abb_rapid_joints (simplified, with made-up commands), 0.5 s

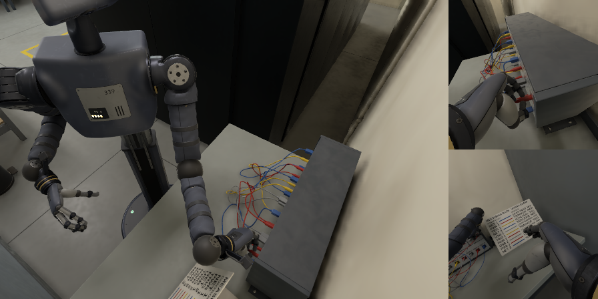R joints -43 8 9 138 74 -43 -2, 316 -115 242, 22 86 -46, 97 -14 20, 96, tips 15 -12 123, 21 106 124, 4 106 125, -13 107 122, -28 104 102. L joints 29 -1 2 78 -51 -112 128, 540 376 169, 30 35 -89, 75 -67 -1, 3, tips 15 -34 106, 18 -58 110, 6 -45 63, -10 -43 55, -22 -42 50. Torso joints 881. Base. Camera 749 210 979, -62 16 -77, 22 98 3
T_ROB_R: MoveAbsJ [-42.9,7.8,8.5,137.7,73.7,-42.9,-1.9], v10, fine, tool0;
T_ROB_R: g_MoveTo 96.0;
T_ROB_R: Set_thumb [15.0,-12.1,123.0];
T_ROB_R: Set_index [21.1,105.7,124.2];
T_ROB_R: Set_middle [4.0,106.4,125.3];
T_ROB_R: Set_ring [-12.5,106.8,121.6];
T_ROB_R: Set_little [-28.2,104.4,102.2];
T_ROB_L: MoveAbsJ [29.0,-1.5,2.3,78.3,-50.6,-112.5,128.3], v10, fine, tool0;
T_ROB_L: g_MoveTo 2.6;
T_ROB_L: Set_thumb [14.6,-33.9,106.1];
T_ROB_L: Set_index [18.2,-58.0,110.0];
T_ROB_L: Set_middle [6.5,-45.0,62.5];
T_ROB_L: Set_ring [-10.2,-43.4,55.3];
T_ROB_L: Set_little [-22.4,-41.6,50.3];
Set_torso [880.8];
Set_base [0.0,0.0,0.0];

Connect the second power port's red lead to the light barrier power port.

T_ROB_R: MoveAbsJ [-43.0,7.9,8.6,137.8,73.9,-42.9,-2.0], v10, fine, tool0;
T_ROB_R: Set_thumb [14.9,-12.0,123.1];
T_ROB_R: Set_index [21.1,105.6,124.3];
T_ROB_R: Set_middle [3.9,106.3,125.3];
T_ROB_R: Set_ring [-12.6,106.7,121.6];
T_ROB_R: Set_little [-28.2,104.3,102.2];
T_ROB_L: MoveAbsJ [28.8,-1.5,2.2,78.4,-50.7,-112.6,128.3], v10, fine, tool0;
T_ROB_L: g_MoveTo 12.7;
T_ROB_L: Set_thumb [17.1,-27.7,105.9];
T_ROB_L: Set_index [17.0,-67.0,108.7];
T_ROB_L: Set_middle [6.5,-44.0,71.5];
T_ROB_L: Set_ring [-10.1,-41.0,61.2];
T_ROB_L: Set_little [-20.9,-38.4,56.3];
